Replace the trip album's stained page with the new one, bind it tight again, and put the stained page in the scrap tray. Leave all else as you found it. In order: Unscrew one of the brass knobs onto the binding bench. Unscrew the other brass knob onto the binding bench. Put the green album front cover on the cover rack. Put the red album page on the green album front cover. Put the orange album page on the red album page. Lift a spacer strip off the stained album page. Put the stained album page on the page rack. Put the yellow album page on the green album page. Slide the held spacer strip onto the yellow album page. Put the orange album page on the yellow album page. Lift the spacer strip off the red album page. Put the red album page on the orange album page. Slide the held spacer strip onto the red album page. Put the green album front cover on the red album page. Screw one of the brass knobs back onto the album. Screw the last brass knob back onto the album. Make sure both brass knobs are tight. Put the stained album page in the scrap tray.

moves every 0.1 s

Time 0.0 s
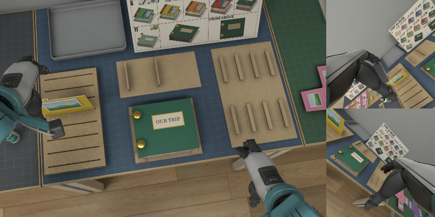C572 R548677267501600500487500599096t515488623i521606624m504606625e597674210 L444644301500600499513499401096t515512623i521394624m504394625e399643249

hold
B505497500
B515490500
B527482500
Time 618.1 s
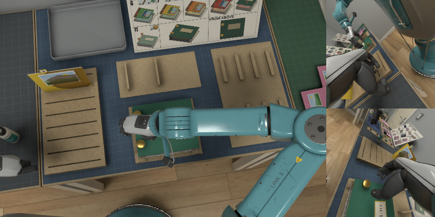C572 R486722302500600501405500532043t515518624i524576625m506576625e578654285 L405720275499600500401499486023t516480606i517427607m506456574e334667221

R497501520
R496501521
R496500521
R497500520
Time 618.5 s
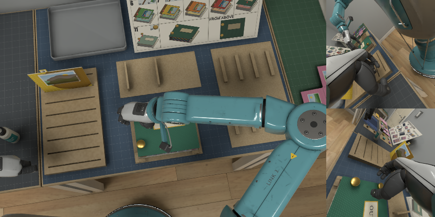C572 R484722311500600500405500532043t515518624i524576625m506576625e575654287 L405721275499600500401499486023t516480606i517427607m506456574e334667221

R497503519
R498507517
R499511512
R499514507
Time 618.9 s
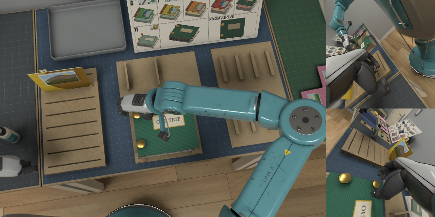C572 R483726317500600500405500532043t515518624i524576625m506576625e572656290 L405721275499600500401499486023t516480606i517427607m506456574e334667221

R500513503
R500509501
R500505500
hold
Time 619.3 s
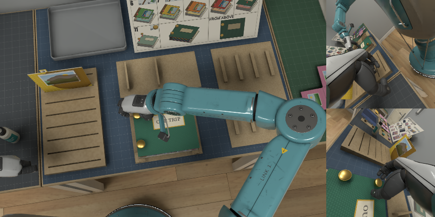C572 R483729317500600501405500532043t515518624i524576625m506576625e572658291 L405720275499600500401499486023t516480606i517427607m506456574e334667221

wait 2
Rt500504501i500496501m500495500
hold
Rt500504500i500495500m500495500
Rt500505500i500493500m500495500
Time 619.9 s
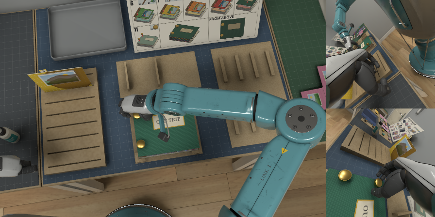C572 R483729317500600501405500532036t515521625i524573626m506571625e572658291 L405721275499600500401499486023t516480606i517427607m506456574e334667221

Rt500505500i500493500m500495500
Rt500505500i500494500m500495500
Rt500505500i500493500m500495500
Rt500505500i500493500m500495500
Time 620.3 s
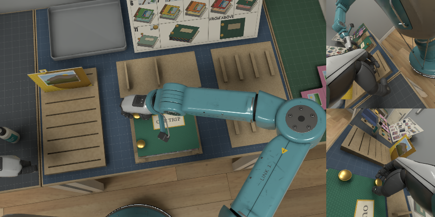C572 R483729317500600501405500532023t515527625i524564626m506565626e572658291 L405721275499600500401499486023t516480606i517427607m506456574e334667221

Rt500505500i500493500m500499500
Rt500505499i499498499
Rt501508498i499494498m500495498
Rt502525491i497486495m500486494
Rt504536483i496478491m499479490
Rt505538480i495478490m499479489
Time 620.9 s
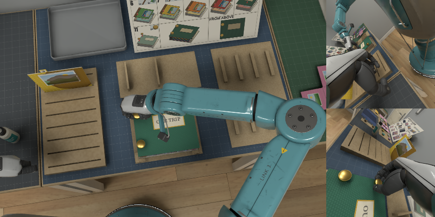C572 R483729317500600501405500532014t516532624i525559626m506563625e571658291 L405721275499600500401499486023t516480606i517427607m506456574e334667221

Rt505541477i495477489m498478488
hold
hold
hold
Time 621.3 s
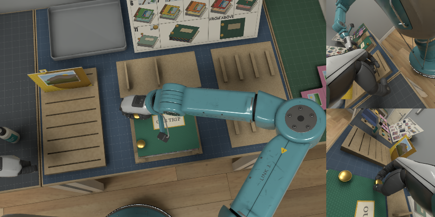C572 R483729317500600501405500532014t515532624i523559625m512563625e571658291 L405721275499600500401499486023t516480606i517427607m506456574e334667221

hold
R501499501500503500500
R501499501500507500500
R501499501500510500500t506541478i497478490m494477488e500496500
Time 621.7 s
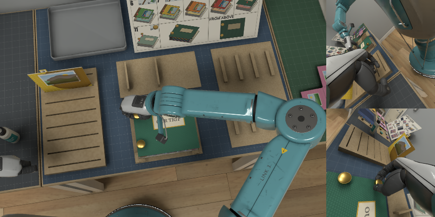C572 R483729317500600500408500538014t514532624i523559625m511563625e572658291 L405721275499600500401499486023t516480606i517427607m506456574e334667221

R501499501500513500500
R501499502500515499500
R502499503500516499500
R502499503500516500500t511540478m502478489
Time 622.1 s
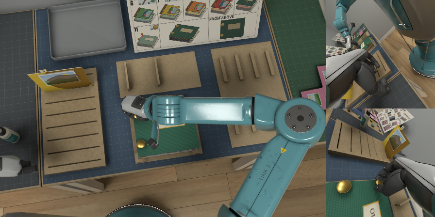C572 R483729317500600500417500556012t511533623i522559625m502562625e571658291 L405720275499600500401499486023t516480606i517427607m506456574e334668221

R501499503501516500500
R501499502501516500500
R501499502500516500500m499477488
R501499502500516499500
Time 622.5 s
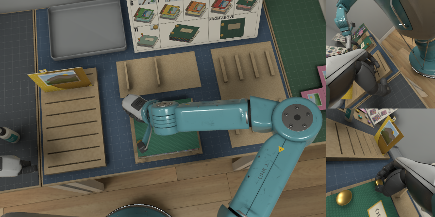C572 R483729317499600500431500573012t508533623i523558625m505564626e570661292 L405720275499600500401499486023t516480606i517427607m506456574e334668221

R502498502500516499500
R502499502501514499500t516540478i497480491
R502499502501510500500
R503499503500506500500t520540478i497482491
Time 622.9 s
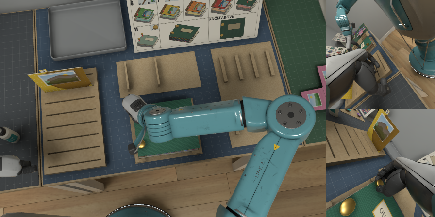C572 R482729316499600501443499582011t505534622i522556625m504564626e568662294 L405721275499600500401499486023t516480606i517427607m506456574e334668221

R503499503
hold
Rt523541477
hold
Rt514523492i501490496m501487494
Rt499500500i500499500m500499500
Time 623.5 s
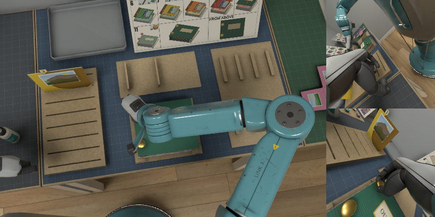C572 R482729316499600500443499582012t503533622i520556624m504564626e568662294 L405721275499600500401499486023t516480606i517427607m506456574e334668221

Rt500499500i499501500m500501500
Rt500498500i498502500m500501500
Rt501498500i499502500m500501500
Rt501498500i499502500m500502500
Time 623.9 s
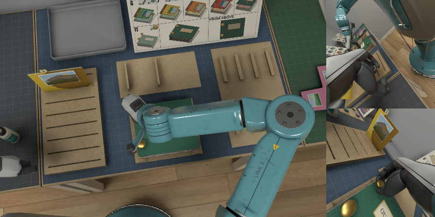C572 R482729316499600500444500583017t503530623i520558625m504566626e568662294 L405721275499600500401499486023t516480606i517427607m506456574e334668221

Rt506491501i499510500m501508499
Rt508487501i501519500m501515499
Rt509490501i502521499m502511499
Rt506495501i503511500m502503500
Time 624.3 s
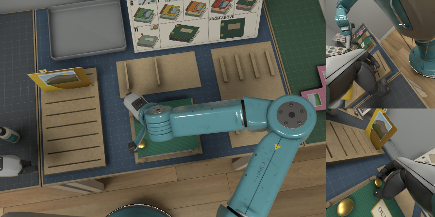C572 R483729317500600500445500583039t509521624i521572625m505577625e568662294 L405721275499600500401499486023t516480606i517427607m506456574e334668221

Rt504499500i502501500m501497500
Rt502500500
Rt502500500m500498500
Ri501498500
hold
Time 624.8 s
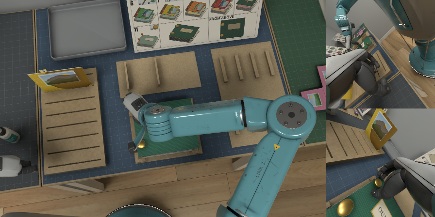C572 R483729317500600500445500584043t515518624i524576625m506576625e568662294 L405721275499600500401499486023t516480606i517427607m506456574e334668221

hold
R500496500500501499500e498494500
R500491500500502499500
R500485500500503500500
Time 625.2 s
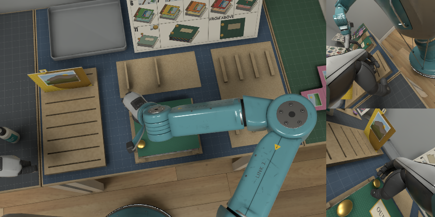C572 R483726317501600500447500585043t515518624i524575625m506576625e567660294 L405721275499600500401499486023t516480606i517427607m506456574e334667221

R499480500500503500500
R495475501501505500500
R489472503502506500500e487482503
R483474505502506501500
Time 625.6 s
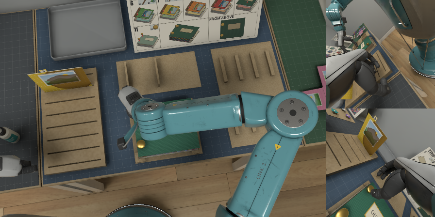C572 R481717318500600502452499588043t515518624i524575625m506576625e565654294 L405720275499600500401499486023t516480606i517427607m506456574e334667221

R479476507502505501500
R477480508502506501500
R475481509502506501500
R474482509502505501500e470486507
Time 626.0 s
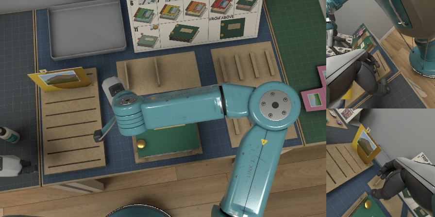C572 R470707322499600505461495592043t515518624i524575625m506576625e555649297 L405720275499600500401499486023t516480606i517427607m506456574e334666221

R474482509503505500500 Le500504500
R474482509502506500500
R474480508502506501500
R474486508502505501500
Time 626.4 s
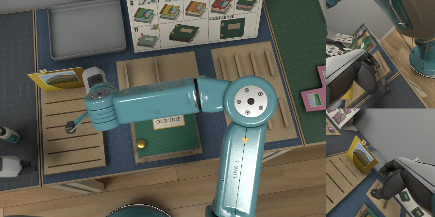C572 R459699325499600508469493595043t515518624i524575625m506576625e542643299 L405720275499600500401499486023t516480606i517427607m506456574e334667221

R473486510502505501500
R473487510502506501500
R472488510502506501500
R472492513502505500500
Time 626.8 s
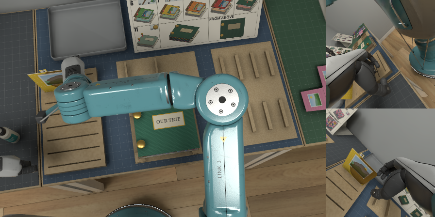C572 R447694330499600510477490597043t515518624i524575625m506576625e529641299 L405720275499600500401499486023t516480606i517427607m506456574e334667221

R472496515502505500500
R472498516502505501500
R473499516502504501500
R476501515502503501500
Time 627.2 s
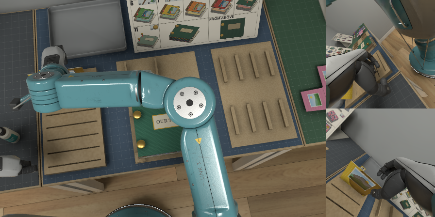C572 R435693337500599512483488598043t515518624i524575625m506576625e515643299 L405720275499600500401499486023t516480606i517427607m506456574e334667221

R480502513502502501500
R485502510501502501500e483511499
R490501507
R495500504
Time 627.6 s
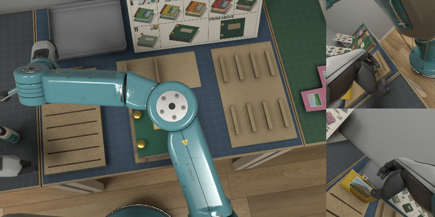C572 R430694341499599513486487598043t515518624i524575625m506576625e507647298 L405721275499600500401499486023t516480606i517427607m506456574e334667221

R499500501501500500500
hold
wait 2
Rt500499500i500502501
Rt500493501i499509502m500505501
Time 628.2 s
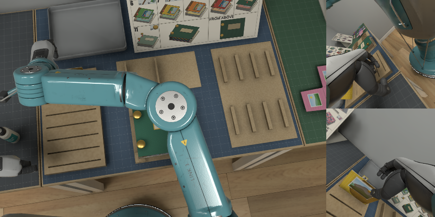C572 R430694341499599513486487598043t515518624i524576625m506576625e507647298 L405720275499600500401499486023t516480606i517427607m506456574e334667221

Rt500482502i498518502m500515502
Rt500475500i498525499m499524501
Rt500477498i498520498m498524499
Ri499512497m498516498
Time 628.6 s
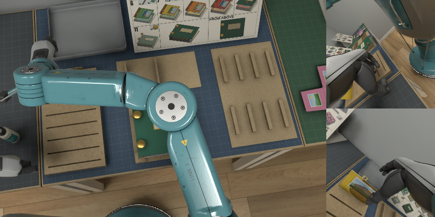C572 R430694341499599513486487598091t515494625i522602626m505599627e507647298 L405721275499600500401499486023t516480606i517427607m506456574e334667221

hold
hold
Rm500501500
R500501501t500510501i499494501m500494500e500505501
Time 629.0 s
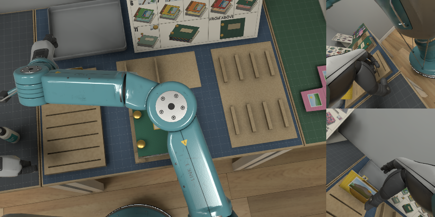C572 R430694341499599513486487598096t515488623i522606624m504606625e507647298 L405721275499600500401499486023t516480606i517427607m506456574e334667221

R500503501t500515501i499488501m500488500
R500506501t500515501i500488501m500488500e500510503
R500509500t500512500i500488500m500488500
R500511501t500513500i500488500m500488500e501513504
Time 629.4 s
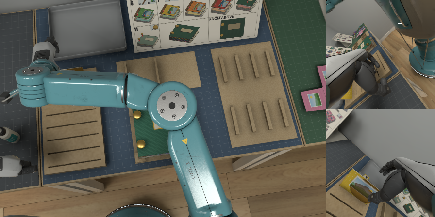C572 R430697341499599513486487598073t515504624i521592626m504593625e507651299 L405721275499600500401499486023t516480606i517427607m506456574e334667221

R500511500t500513500i500489500m500488500
R500513500t500512500i500489500m500488500e501514503
R500514501t500510500i500488500m500488500
R500513501t500509500i500488500m500488500
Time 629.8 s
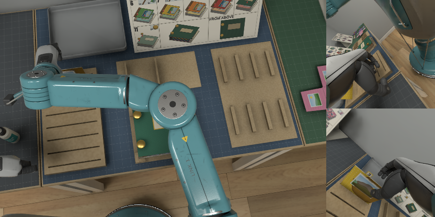C572 R430702342499599513486487598043t515519624i521577626m504577625e507656300 L405720275499600500401499486023t516480606i517427607m506456574e334667221

R500511501t500501500i500498500m500499500
R500510501t501510498i500493499m500497499
R500508500t500502500i500496500m500496500
R500505500t500504499i500495499m500497499
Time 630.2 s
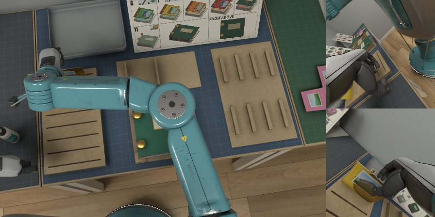C572 R430706342499599513486487598028t515527624i521568625m504571625e507658301 L405721275499600500401499486023t516480606i517427607m506456574e334667221

Rt501512497i500490498m500494499
Rt500499500i500499500m500499500
Rt501506499i500495499m500497500
Rt499493502i500505501m500501501
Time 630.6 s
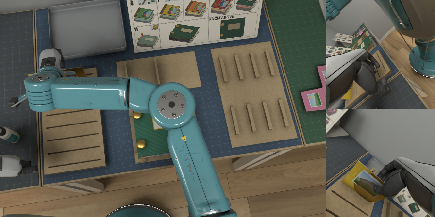C572 R430707342499599513486487598020t516530623i521563625m504567625e507659301 L405721275499600500401499486023t516480606i517427607m506456574e334667221

Rt500498502i500500501m500499501
Rt499500501i500499501m500496500
Rt500504500m500495500
Rt500506500i500495500m500495500
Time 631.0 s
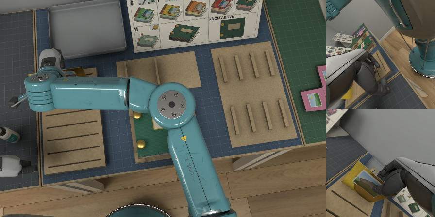C572 R430707342499599513486487598018t515530624i521563625m504564625e507659301 L405721275499600500401499486023t516480606i517427607m506456574e334667221

Ri500495500m500495500
Rt500504500i500495500m500495500
Rt500504500i500495500m500495500
Rt500505500i500495500m500495500
